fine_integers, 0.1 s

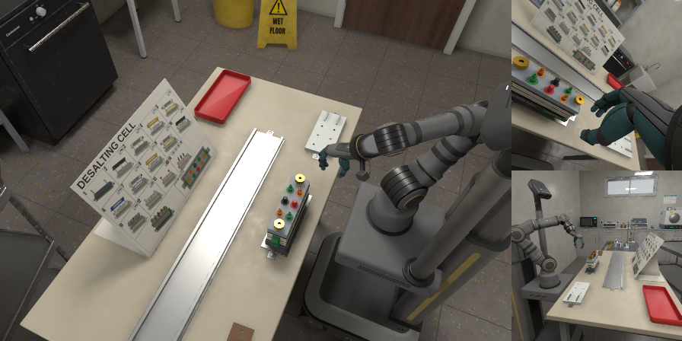R 257 101 191, 1 1 -100, 96 -27 1, 34, tips 13 16 105, 20 62 106, 5 63 105. Base. Camera 189 754 1033, 24 -54 -80, -92 -40 0
25685,10136,19078,-25001,-19024,-139,3390,1264,1596,10460,1963,6236,10563,507,6256,10532,0,0,0

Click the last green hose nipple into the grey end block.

24850,9761,19254,-24478,-19704,41,3369,1284,1631,10446,1958,6229,10565,503,6248,10527,2,9,1
